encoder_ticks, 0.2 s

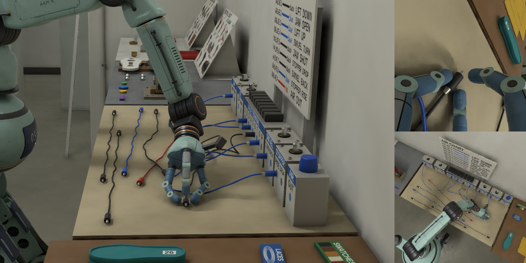R joints 20 59 88 93 -50 28, 472 -398 803, -5 -83 -56, -88 -23 42, 24, tips 0 -20 147, 18 10 147, -17 9 146. Torso joints 280. Base. Camera 401 -1763 1344, 7 96 -28, 100 -6 2
2273,2724,3047,3111,1476,2368,24,0,-20,147,18,10,147,-17,9,146,280,0,0,2048

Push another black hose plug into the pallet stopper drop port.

2273,2727,3045,3111,1476,2369,24,0,-20,147,18,10,147,-18,9,146,280,0,0,2048
